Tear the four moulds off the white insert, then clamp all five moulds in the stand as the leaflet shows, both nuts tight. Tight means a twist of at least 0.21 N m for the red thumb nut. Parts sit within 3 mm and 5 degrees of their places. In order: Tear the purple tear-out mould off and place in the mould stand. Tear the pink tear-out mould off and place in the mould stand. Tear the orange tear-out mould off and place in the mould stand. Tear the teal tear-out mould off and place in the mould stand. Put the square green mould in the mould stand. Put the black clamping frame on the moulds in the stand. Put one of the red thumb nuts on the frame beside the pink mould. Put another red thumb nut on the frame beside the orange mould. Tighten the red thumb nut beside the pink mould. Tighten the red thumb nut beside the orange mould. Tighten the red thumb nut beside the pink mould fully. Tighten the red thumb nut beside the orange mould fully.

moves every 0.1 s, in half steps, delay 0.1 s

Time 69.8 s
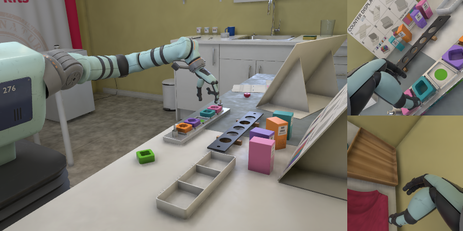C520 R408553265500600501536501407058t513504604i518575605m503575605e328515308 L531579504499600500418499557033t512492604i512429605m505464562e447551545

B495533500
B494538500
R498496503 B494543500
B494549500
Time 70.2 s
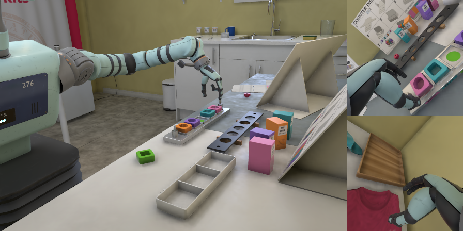C520 R414553279500600501536501407058t513504604i518575605m503575605e334515323 L537579519499600500418499557033t512492604i512429605m505464562e454551561

B493553500
B492556500
B492560500
B491563499
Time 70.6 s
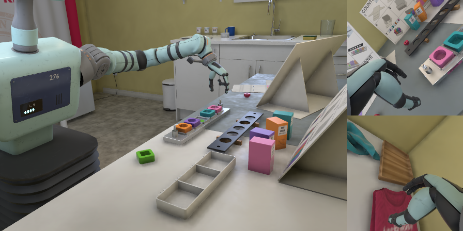C520 R425553302500600501536501407058t513504604i518575605m503575605e345515346 L548579541499600500418499557033t512492604i512429605m505464562e464551584

B491566499
B491568500
B490570500
B490571500
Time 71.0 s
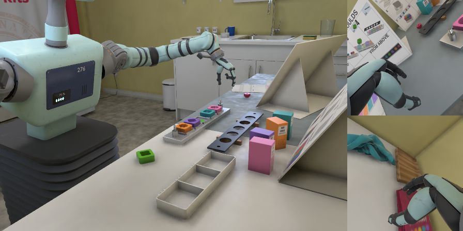C520 R437553329500600501536501407058t513504604i518575605m503575605e357515374 L560579569499600500418499558033t512492604i512429605m505464562e477551611

B490571500
B490571500
B491570500
B491569500
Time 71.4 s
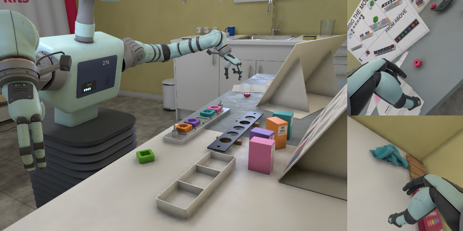C520 R450553359500600501536501407058t513504604i518575605m503575605e370515403 L573579598499600499418499558033t512492604i512429605m505464562e490551640

B491567500
B491565500
B491562500
B492559500
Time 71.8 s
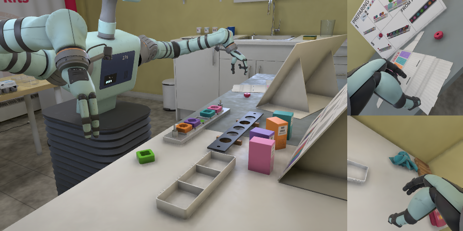C520 R462553386500600501536501407058t513504604i518575605m503575605e383515430 L586579625499600499418499558033t512492604i512429605m505464562e502551667

B493556500
B493551499
B493546499
B494542500
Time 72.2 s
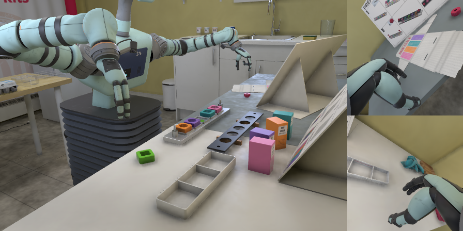C520 R472553408500600501536500407058t513504604i518575605m503575605e392515452 L596580647498600499418499558033t512492604i512429605m505464562e512551688

B495537500
B496531500
B497525500
R495500496500500500500 B497519500
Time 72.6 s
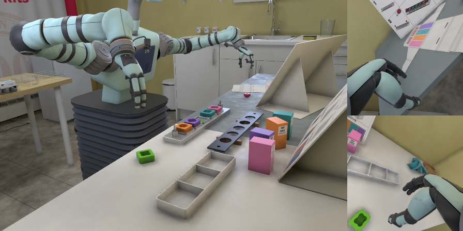C520 R479553423500600500536500407058t513504604i518575605m503575605e398515465 L603580662498600499418499558033t512492604i512429605m505464562e518551702

R495500496 B498513500
B499507500
hold
hold
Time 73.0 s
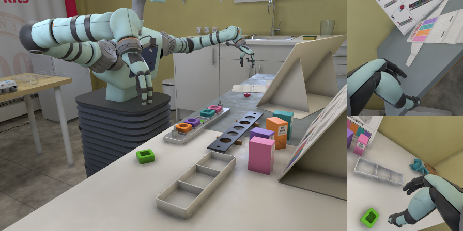C520 R481553427500600500536500407058t513504604i518575605m503575605e400515468 L604579666499600499418499558033t512492604i512429605m505464562e520551705

hold
hold
hold
R493530503
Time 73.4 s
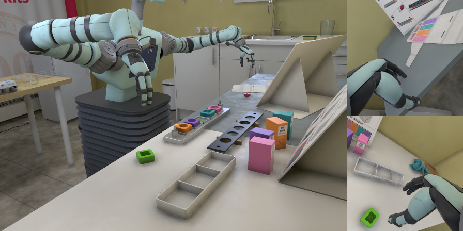C520 R480553427500600500536500407058t513504604i518575605m503575605e400515468 L604579666499600500418499558033t512492604i512429605m505464562e520551705

R489568502
R488588499
R490592500500502500500
R490580503
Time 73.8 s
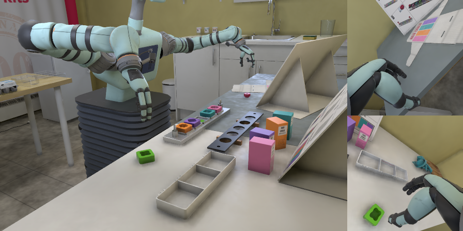C520 R479569427500600500535500406058t513504604i518575605m503575605e399516468 L604579666499600500418499558033t512492604i512429605m505464562e520551705

R490558503
R493528503
hold
hold
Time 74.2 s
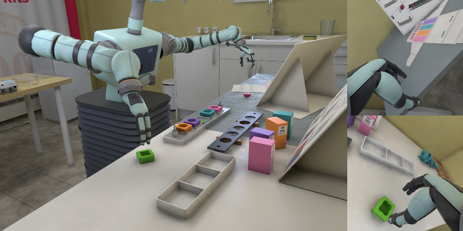C520 R478579427500600500535500406058t513504604i518575605m503575605e399517468 L604579666499600500418499558033t512492604i512429605m505464562e520551705

hold
R500516503
R501536508498500499500
R500544507
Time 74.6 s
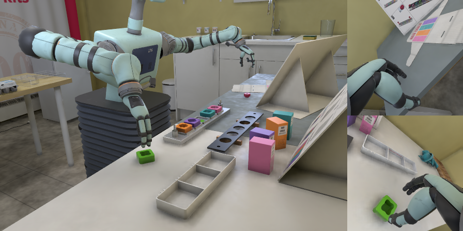C520 R478584428500600500535500406058t513504604i518575605m503575605e399519467 L604579666499600500418499558033t512492604i512429605m505464562e520551705

R499544504
R499538504
R499528502
R499516502
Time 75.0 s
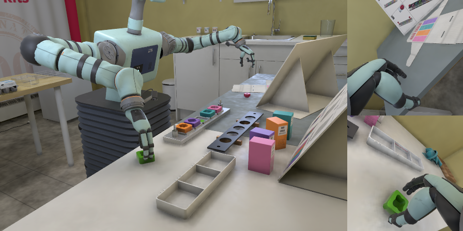C520 R479593429500600500535500406058t513504604i518575605m503575605e400524465 L604579666499600500418499558033t512492604i512429605m505464562e520551705

hold
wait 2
Rt500507500i500494500m500494500
Rt500512500i500489500m500489500
Rt500513500i500488500m500488500
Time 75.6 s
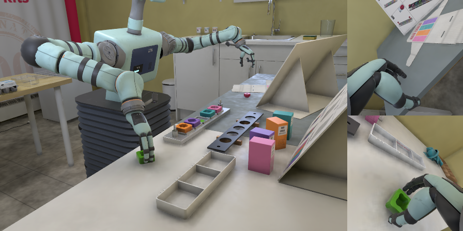C520 R479593429500600500535500406053t513507604i518572605m503572605e401525465 L604579666499600500418499558033t512492604i512429605m505464562e520551705

Rt500502500i500499500m500499500
Rt500506500i500497500m500500499
Rt501513498i500494499m500498499
Rt501516497i499490498m500496499
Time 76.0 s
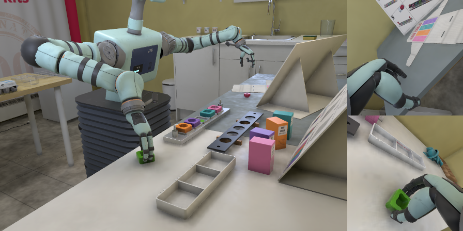C520 R479593429500600500535500406041t513513605i518567605m503567605e401525465 L604579666499600500418499558033t512492604i512429605m505464562e520551705

Rm500495499
R497486500t501516497i499488498m500493499
R497468500
R497450500
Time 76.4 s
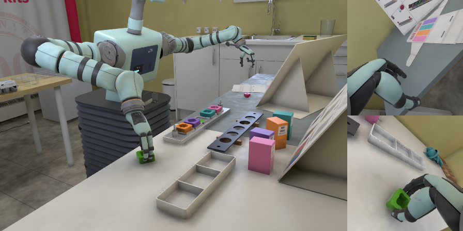C520 R479592429500600500535500406039t513515604i517566605m503567605e400523466 L604579666499600500418499558033t512492604i512429605m505464562e520551705

R497436500
R497446500
R497474500
hold
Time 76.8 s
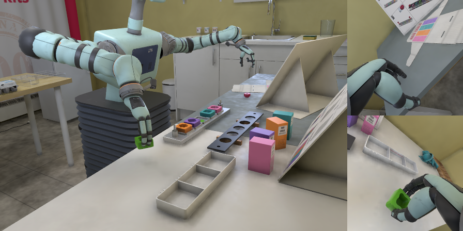C520 R478581429500600500535499406039t513514604i517566605m503566605e399518467 L604579666499600500418499558033t512492604i512429605m505464562e520551705

hold
hold
R516484526500494500500
R535474555500488500500
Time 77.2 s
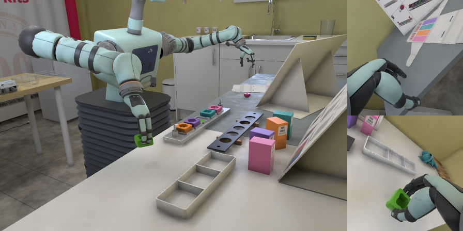C520 R479580429500600500535500406039t513514604i517566605m503566605e399518467 L604579666499600500418499558033t512492604i512429605m505464562e520551705

R548472574500486500500
R557474585501482498500
R559480589500474500500
R560484591500468500500
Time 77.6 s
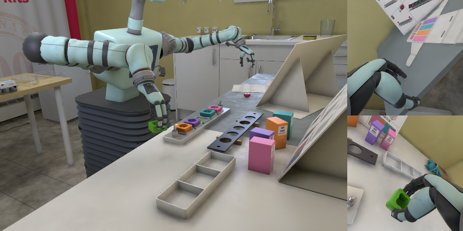C520 R491575446500600500547499412039t513514604i517566605m503566605e406527463 L604579666499600500418499558033t512492604i512429605m505464562e520551705

R560492591503468500500
R562498592503470500500
R562502592500470500500
R561504593500470500500
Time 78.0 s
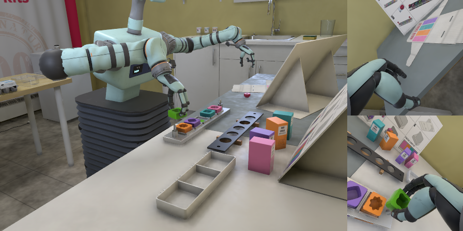C520 R506574466500600500567500426039t513514604i517566605m503566605e421538458 L604579666499600500418499558033t512492604i512429605m505464562e520551705

R558508591501476498500t500516497i500489499
R551510583501480498500
R539508565501484498500
R527506544501488498500
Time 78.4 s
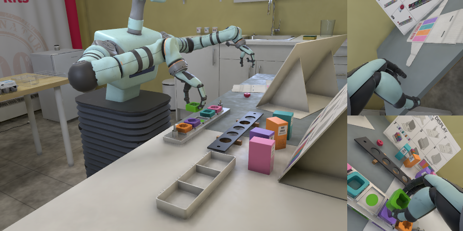C520 R519576485500600500579500439039t513515604i517566605m503566605e439545459 L605579666499600500418499558033t512492604i512429605m505464562e520551705

R512504524
R503502507
hold
hold
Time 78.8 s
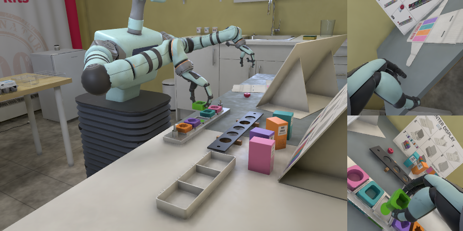C520 R522578490500600500581500442039t512515604i517566605m503566605e442547460 L604579666499600500418499558033t512492604i512429605m505464562e520551705

hold
hold
R496520499502500501500
R494540501500500503500
R497544500
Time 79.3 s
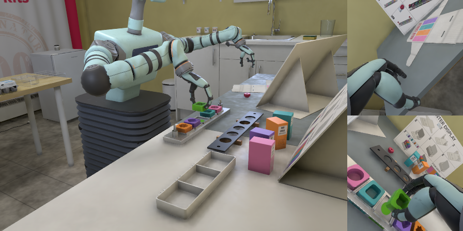C520 R521581490500600501581501442039t512515604i517566605m503566605e442550460 L604579666499600499418499558033t512492604i512429605m505464562e520551705

R497536500
R497526500
R497516500
hold
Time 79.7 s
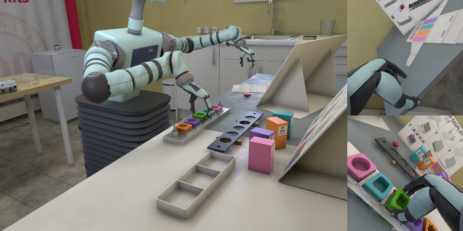C520 R522589490499600500581501442039t512514604i518566605m503566605e441554460 L604579666499600499418499558033t512492604i512429605m505464562e520551705

hold
hold
R497496498
R497492500
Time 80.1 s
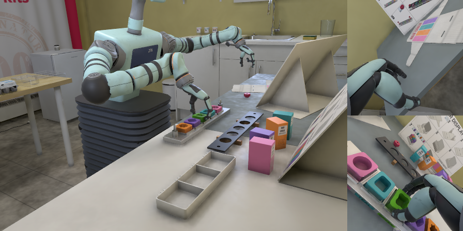C520 R522589490499600500581501442039t512514604i518566605m503566605e441554460 L604579666499600499418499558033t512492604i512429605m505464562e520551705

R497498500
R497504500
R497502500
hold
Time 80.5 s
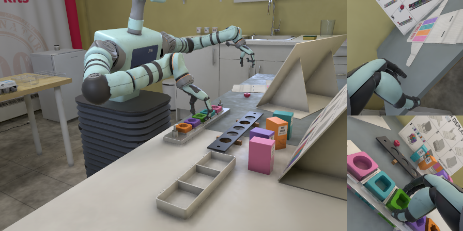C520 R521589490499600500581501442039t512514604i517566605m503566605e441554460 L604579666499600499418499558033t512492604i512429605m505464562e520551705

hold
Rt501512498i500491499m500495499
Rt500504500i500497500m500498500
Rt500499500i500501500m500501500
Rt500499500i500501500m500502500
Rt500499500i500502500m500502500
Rt500498500i500502500m500503500
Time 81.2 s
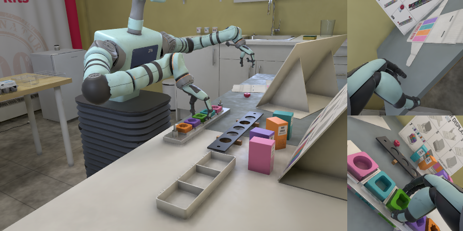C520 R521589490499600500581501442043t512512605i517568606m503568605e441554460 L604579666499600499418499558033t512492604i512429605m505464562e520551705

R498496499t500493500i500506500m500505500
Rt500488500i500510500m500510500
Rt500490500m500508500 Le506514495
Le512540487
Le515558479
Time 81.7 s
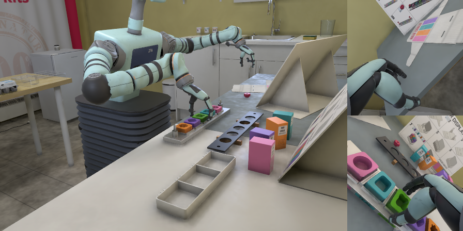C520 R522589490499600500581501442063t512502605i518577606m503577605e442554460 L604579666499600499418499558033t512492604i512429605m505464562e521556704

Le520560472
Le523560468
R497492500 L492488480t500506500i500494500e522538474
R497480500 L489478447t500507500i500493500e518504488
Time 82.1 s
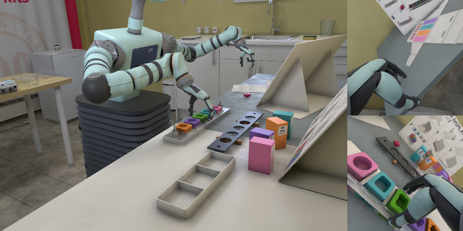C520 R522589490499600500581501442065t512501605i518578606m503578605e442553460 L604579665499600499418499558033t512492604i512429605m505464562e524568698

R496468499 L484466419e521476498
R496464499 L478458400e528462498
R499460492 L478456390e534454495
R501460481 L477460385e541450488
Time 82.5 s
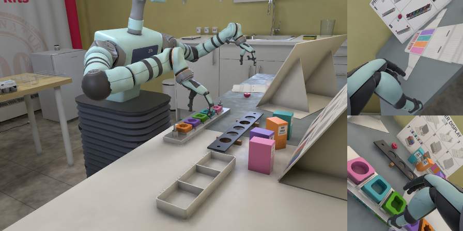C520 R521583490499600500581501442065t512501605i518578606m503578605e442549460 L601572647499600500418499558043t512499604i512422605m505464562e530560697

R505464469 L475468384
R505474459 L477476382497498500500
R505480452 L476482379e553432464
R505486452501498498500 L475486381e557446455
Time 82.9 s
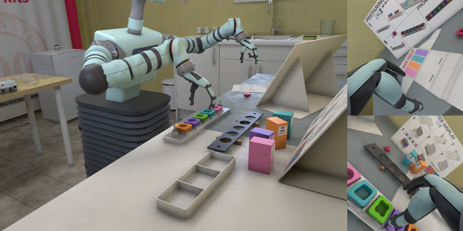C520 R523576482499600501581501442065t512501605i518578606m503578605e439545459 L596567621498600501418498557044t512499604i512422605m505464562e541545691

R505490452 L475490384e564472438
R506494450 L478496383e572512417
R508490451 L478494380497500498500e573530402
R507496453498498499500 L476496379e568532392
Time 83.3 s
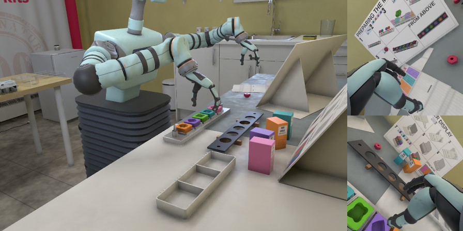C520 R525575471499600501582501443065t512501605i518578606m503578605e436546459 L591565595499600500417499556044t512499604i512422605m505464562e555544674

R506496450 L477496378e560526383
R505496449 L477496378e548520379
R505498452 L478496380e535514377
R507498453500498500500 L477496382e525510377
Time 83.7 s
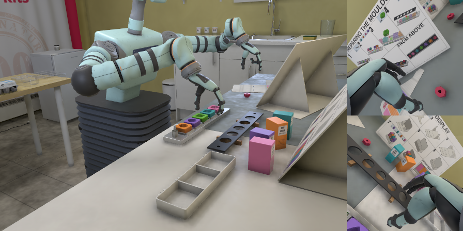C520 R526575460499600501582501443065t512501605i518578606m503578605e435547459 L586565568499600500417499556044t512499604i512422605m505464562e566547648

R508498451 L478498380498498499500e513508376
R508500451498498499500 L479502382e503508376
R508500451 L478506380
R506504455 L477516382
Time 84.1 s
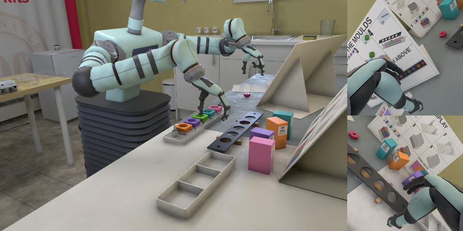C520 R528575448499600501583501445065t512501605i518578606m503578605e436548459 L581566541499600500417499555044t512499604i512422605m505464562e566547621

R506504457 L477522385
R507508463 L478528388
R505508469 L478534390
R503508475498500499500 L479538396
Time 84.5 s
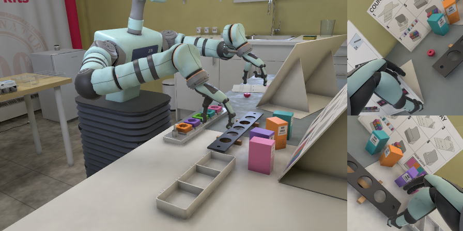C520 R530577439499600501583501445065t512501605i518578606m503578605e438550459 L576571515499600501417499555044t512499604i512422605m505464562e558548598

R503506482 L480534412497498498500
R502502487 L484526434
R500500493 L491516461
L497506488
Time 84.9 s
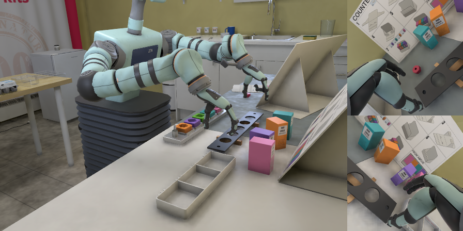C520 R530579434500600501584501445065t512501605i518578606m503578605e439551460 L572578497500600500416499554044t512499604i512422605m505464562e549548584

hold
hold
R499496502
hold
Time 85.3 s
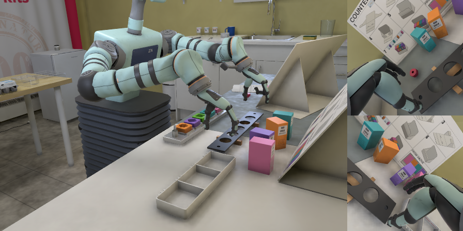C520 R530580434500600500583500445065t512501605i518578606m503578605e439551460 L572579497500600499416500555044t512499604i512422605m505464562e549548584

hold
L499498504
hold
hold
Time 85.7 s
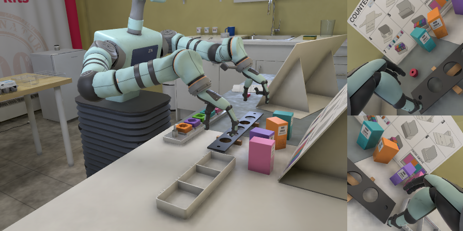C520 R530580434500600500583500445065t512501605i518578606m503578605e439551460 L572579497500600499416500555044t512499604i512422605m505464562e549548584

hold
Li501499500m500500501
Lt500503500i502496500m499499511
Lt500507500i505494500m499489529
Lt500509499i505493500m499464540
Lt500508499i505492499m501454531
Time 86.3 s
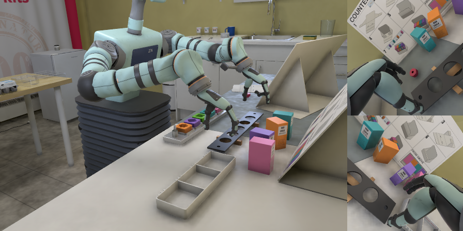C520 R530580434500600500583500445065t512501605i518578606m503578605e439551460 L572579497500600499416500555057t512505604i516416605m504455590e549548584

Li504495499m501458515
Li502497499m501475502
Lm500488500
hold
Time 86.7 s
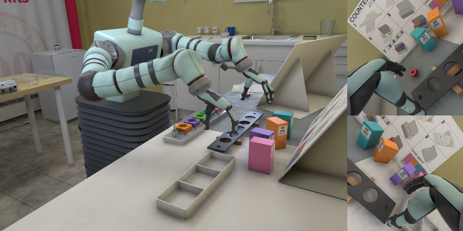C520 R530580434500600500583500445065t512501605i518578606m503578605e439551460 L572579497500600499416500555081t512510603i520411604m505413605e549548584

hold
Rt501497500i501504500m501502500 Lm500499500
Rt501493500i502508500m501506501
Rt501490499i502509499m502510500
Rt500492499m502510500
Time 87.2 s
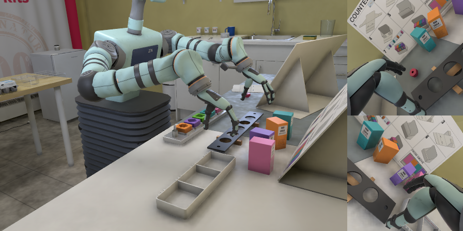C520 R530580434500600500583500445078t513494605i519586605m504583606e439551460 L572579497500600499416500555081t512510603i520411604m505411605e549548584

Ri501503499
Rt500498499
hold
hold
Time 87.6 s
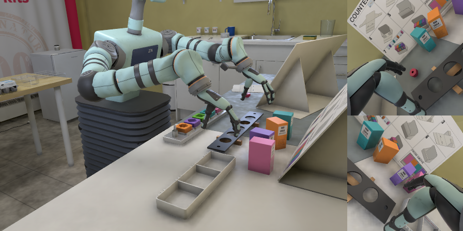C520 R530580434500600500583500445081t513490603i520587605m505590605e439551460 L572579497500600499416500555081t512510603i520411604m505411605e549548584

hold
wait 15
R500514510500498500500t500507502i500498501m500498500 L497516510t500494501i500505501m500502500
R500534517t500509502i500495501m500495500 L498534516t500491501i500509501m500505500
R501542516500498500500 L499542514
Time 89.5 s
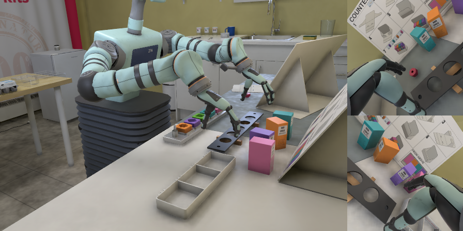C520 R530582435500600501584501446081t513492604i520587605m505589605e439553460 L572582498500600499416500555081t512507604i520414605m505411605e550551586

R502542511i500496500m500495500 L497542510i500505500m500505500
R500538507i500497500m500495500 L497538508m500505500
R498528503m500495500 L498528503t500499500m501500500
R498514503i500501500m500499500 L499512502m500503500
